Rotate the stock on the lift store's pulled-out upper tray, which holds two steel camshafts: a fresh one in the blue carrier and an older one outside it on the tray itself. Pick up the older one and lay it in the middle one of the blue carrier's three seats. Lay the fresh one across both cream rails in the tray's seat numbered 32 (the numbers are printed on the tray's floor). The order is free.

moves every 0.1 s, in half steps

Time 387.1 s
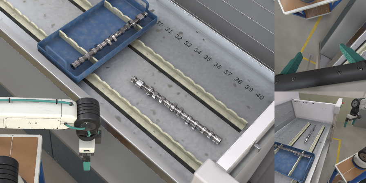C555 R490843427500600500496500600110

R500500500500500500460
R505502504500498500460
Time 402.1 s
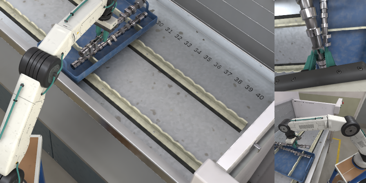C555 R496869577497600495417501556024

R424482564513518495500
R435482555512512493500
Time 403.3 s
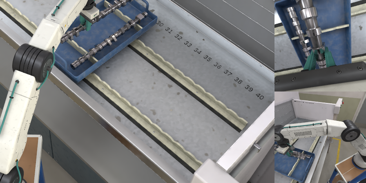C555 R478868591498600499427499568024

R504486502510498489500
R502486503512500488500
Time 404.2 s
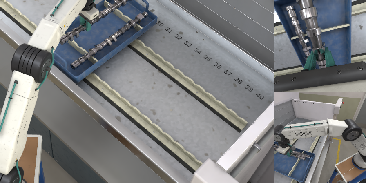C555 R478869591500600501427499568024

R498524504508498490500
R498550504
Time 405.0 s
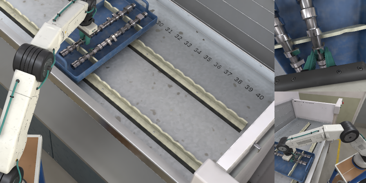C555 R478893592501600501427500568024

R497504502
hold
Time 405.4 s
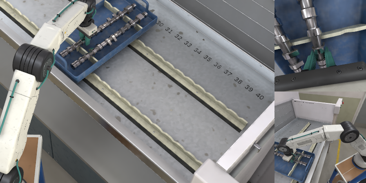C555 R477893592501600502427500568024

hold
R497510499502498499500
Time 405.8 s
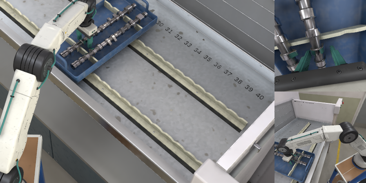C555 R477894592500600501426500568056

hold
hold
hold
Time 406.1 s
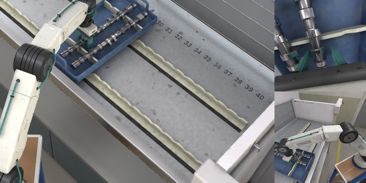C555 R477895592500600500426500567056

hold
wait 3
R502488499
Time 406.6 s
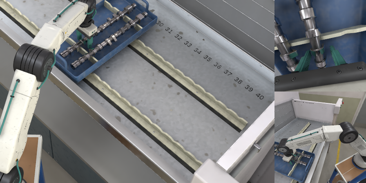C555 R477895592500600500426500567056

R502470499
R501444497
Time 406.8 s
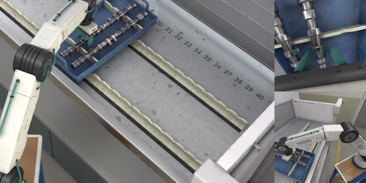C555 R477891592500600500426500567056

R503422493
R517416481
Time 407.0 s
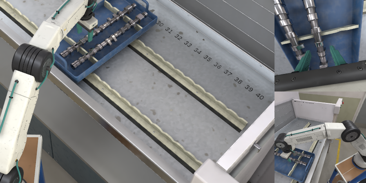C555 R478881591500600501426500567056

R532430467
R549464453
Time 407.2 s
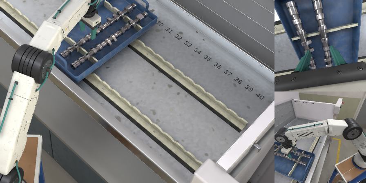C555 R482874587500600501426500567056

R557498447500502500500
R547510458
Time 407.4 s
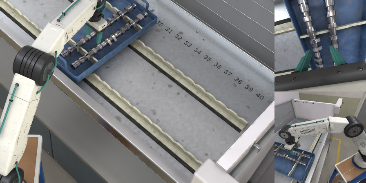C555 R489875581500600501427499568056

R526508473
R511504487501500497500
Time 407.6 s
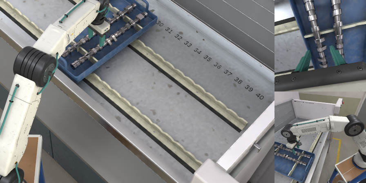C555 R491876579500600501427499568056

hold
hold
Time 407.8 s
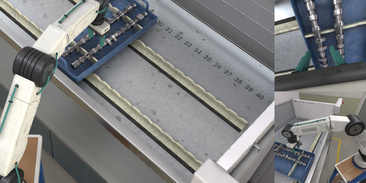C555 R491876579501600501427500568056

hold
R497508502498500501503
R495518503
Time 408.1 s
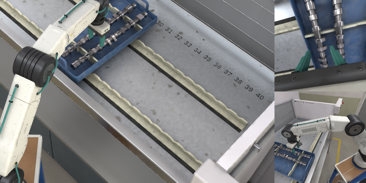C555 R491877579501600501427500568056

R494536501498500501500
R496548500498502501500
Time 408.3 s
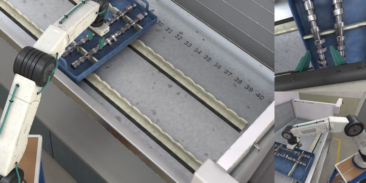C555 R490879579500600500427500568056

R497552502498502501503
R497548499500500500495
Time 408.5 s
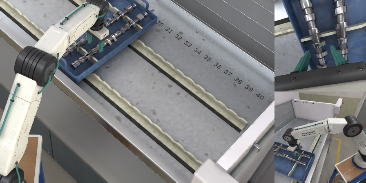C555 R490885579500600499427500569059

R498536501
R500522500
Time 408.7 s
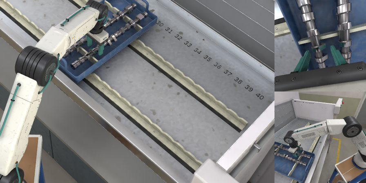C555 R490891579500600500427500569055

R500510500
R500502500
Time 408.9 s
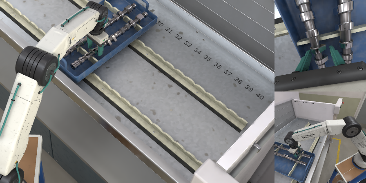C555 R490892579500600499427500569054

hold
R500500500500500500485
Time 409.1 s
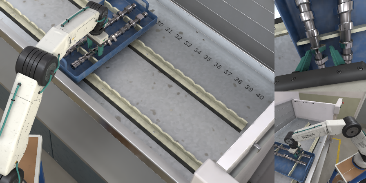C555 R490892579500600500427500569054

hold
hold
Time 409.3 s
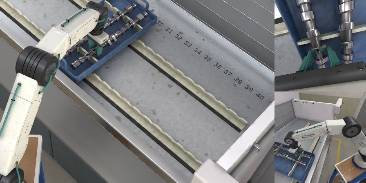C555 R490892579500600499427501569041

hold
R499500503
R500502504
R502504508
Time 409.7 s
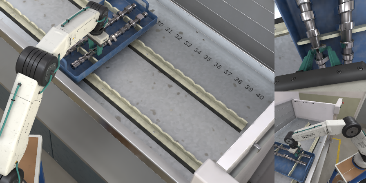C555 R490892579500600499427501569041

R503506510
R503508510
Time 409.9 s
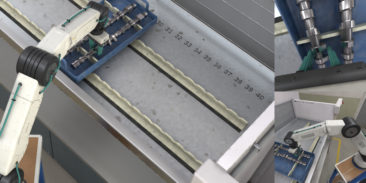C555 R490893580500600499427501569038

R502510511
R503508510
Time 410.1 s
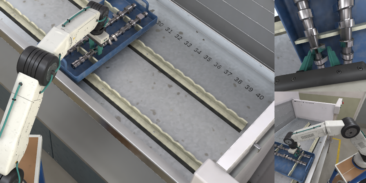C555 R490893581500600499427501569039

R500500500500500500500
hold
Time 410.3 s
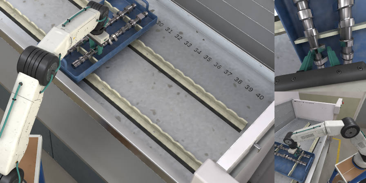C555 R490893581500600499427501569039

hold
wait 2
R504504495500500500491
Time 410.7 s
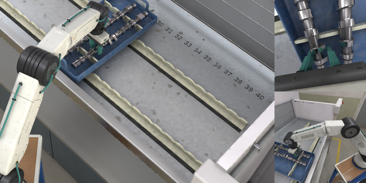C555 R490893581500600499427501569039

R507506491
R507506491
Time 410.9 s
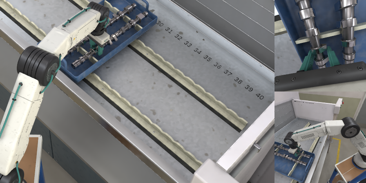C555 R491894580500600499427501569038

R504504495
hold
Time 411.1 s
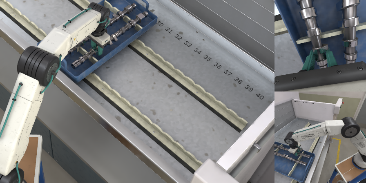C555 R492894579500600499427501568029

hold
R502502499500500500470
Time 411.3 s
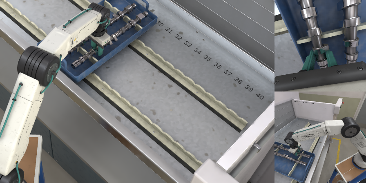C555 R492894579500600499427501569030

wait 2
R501502497
hold
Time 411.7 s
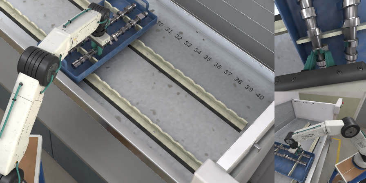C555 R492894579500600499427501568024

hold
R501494497
R501484495
R501466495
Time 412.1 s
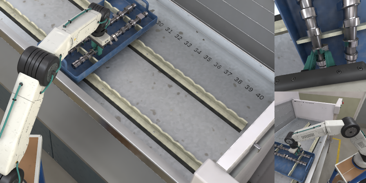C555 R492894579500600499427501568024

R502446496
R504424495
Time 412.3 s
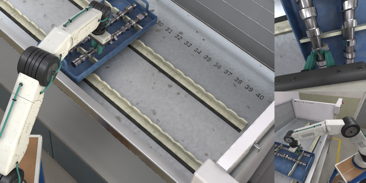C555 R492890578498600497426501567024

R515406486
R536414462
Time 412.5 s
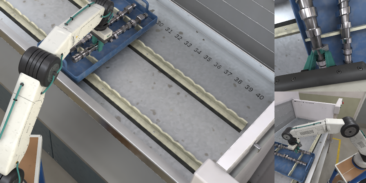C555 R492882576494600493427501568024

R555438437
R567466421
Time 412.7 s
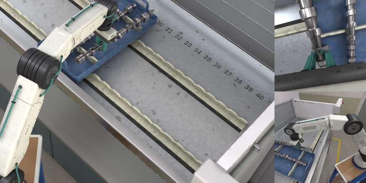C555 R498877569496600496426500568024

R569478417
R564486420
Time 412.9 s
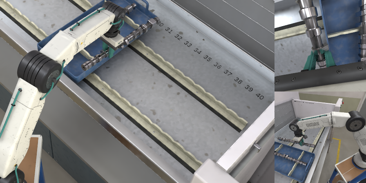C555 R506877559496600495427500568024

R557490424
R547500437
